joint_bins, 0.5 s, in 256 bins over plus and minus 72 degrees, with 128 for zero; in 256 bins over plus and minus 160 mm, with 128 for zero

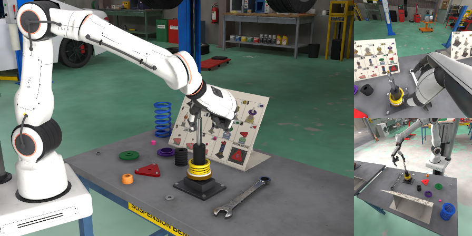R joints 44 4 110 35 63 -61, 556 -215 980, 15 48 -86, 96 -29 0, 61, tips 21 10 176, 21 123 178, 9 62 106, -14 57 94, -30 55 84. Torso joints 380. Camera -115 -1214 1391, 46 83 -31, 87 -49 -2

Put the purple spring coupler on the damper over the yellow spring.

108 99 131 98 110 206 114 128 128 128 128 128 128 128 128 128 128 128 128 128 128 128 128
